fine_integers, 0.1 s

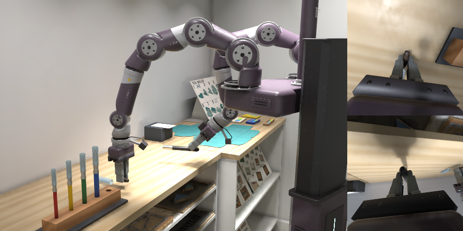R 394 94 943, 54 45 -71, -64 77 0, 16. L 374 463 897, 0 0 -100, -33 94 0, 15. Base. Camera -740 1174 1396, 74 -64 -20, -65 -76 0
39384,9373,94261,-8164,22411,3377,1605,37380,46284,89700,5309,-30936,44,1537,0,0,0

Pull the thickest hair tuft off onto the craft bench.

39389,9365,94264,-8159,22404,3382,0,37347,46426,88269,5339,-30957,-26,1092,-12,6,1
